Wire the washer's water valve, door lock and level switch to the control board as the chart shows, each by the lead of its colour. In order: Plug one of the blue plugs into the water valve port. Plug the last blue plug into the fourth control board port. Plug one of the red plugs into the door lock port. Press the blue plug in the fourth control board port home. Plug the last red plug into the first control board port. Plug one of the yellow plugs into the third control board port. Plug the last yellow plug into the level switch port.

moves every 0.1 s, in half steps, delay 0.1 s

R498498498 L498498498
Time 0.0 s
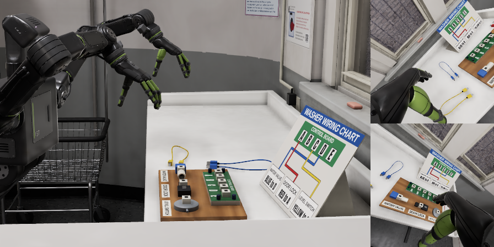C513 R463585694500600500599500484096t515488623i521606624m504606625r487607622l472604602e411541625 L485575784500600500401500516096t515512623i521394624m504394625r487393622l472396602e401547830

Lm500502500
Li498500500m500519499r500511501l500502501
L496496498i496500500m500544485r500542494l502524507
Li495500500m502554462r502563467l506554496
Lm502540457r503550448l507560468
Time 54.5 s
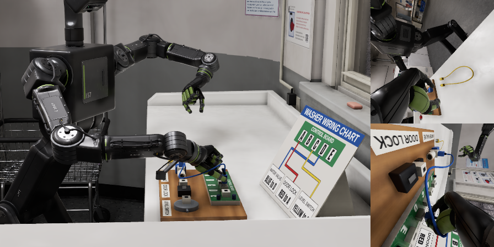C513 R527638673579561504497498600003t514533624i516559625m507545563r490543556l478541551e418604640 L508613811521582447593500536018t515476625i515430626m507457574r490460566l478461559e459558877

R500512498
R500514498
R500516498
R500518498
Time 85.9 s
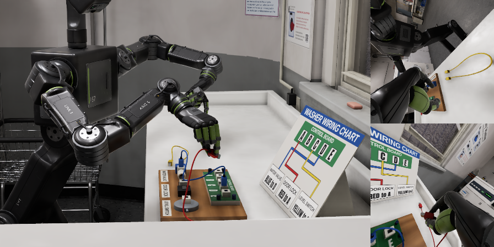C513 R516609647524595480567469433003t516533624i516558626m507545562r490543555l478542550e437598622 L512613794523582448592500540018t515476625i515430626m507457574r490460566l478461559e460558857

R465494538477480519500
R465496538477480519500
R465498538477480519500e522462499
R465498538477480519500e528422488
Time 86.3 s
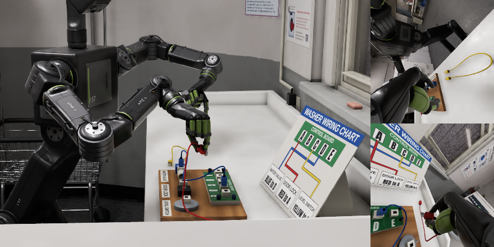C513 R509609654516593468579468448004t516533624i516558626m507545562r490543555l478542550e440596623 L512613794523582448592500540018t515476625i515430626m507457574r490460566l478461559e460558857

R465500538477480519500t502520493i504480492e532396489
R465506536477480519500t502524491i504476490l500500501e533400501
R465508536480480521500t503528489i505473487e533414513
R467512536480482521500t504531486i503469483e536426525
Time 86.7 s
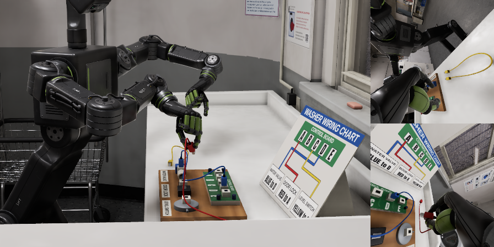C513 R502609662510588453590472466003t516533624i519558626m507545562r490543555l478542550e446578622 L512613794523582448592500540018t515476625i515430626m507457574r490460566l478461559e460558857

R467512538477482519500t506534484i505466481e540436534
R469514539477480519500t507537481i508464479e540442543
R467522540478480521500t506535483i507467481e541452549
R467524540477480519500t506536482i508465480e540462555 Le500504500
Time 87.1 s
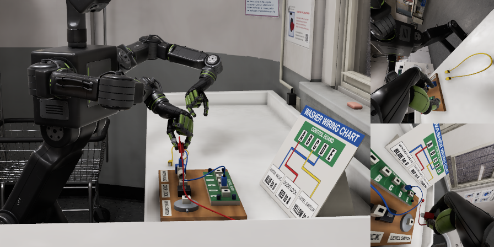C513 R495612670505580440597481483003t515533624i516557626m507545562r490543555l478542551e454563629 L512613794523582448592500539018t515476625i515430626m507457574r490460566l478461559e460558857

R467526540477480519500t506537481i508464478e540470561
R469534539479480519500t505534483i507466481e538488562
R473540538481482516500t505535482i507465480e536500566
R481556535484488514500t505534483i507466481e536510566
